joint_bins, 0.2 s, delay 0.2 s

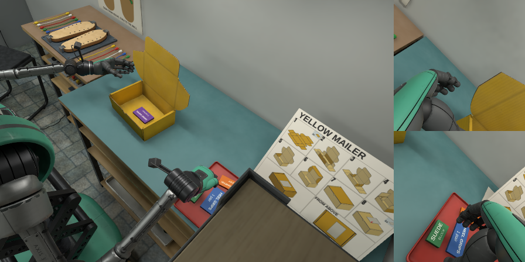R joints -14 43 39 121 59 -81 -9, 391 -450 100, 1 -2 -100, 99 12 0, 63, tips 15 7 124, 21 86 126, 4 85 125, -13 86 122, -28 88 109. L joints 18 46 -27 101 62 -11 77, 583 153 109, 38 -92 -10, -91 -40 15, 88, tips 15 5 124, 21 -99 125, 4 -98 126, -13 -99 122, -28 -99 105. Torso joints 271. Base. Camera 73 -651 826, 52 38 -76, 68 -73 10

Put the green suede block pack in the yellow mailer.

133 126 104 118 115 146 130 191 128 125 128 128 131 128 128 131 128 128 131 128 128 130 128 128 128 128 128 128 128 128 235 128 128 128 128 128 128 128 128 128 128 128 128 128 128 128 128 128 128 128
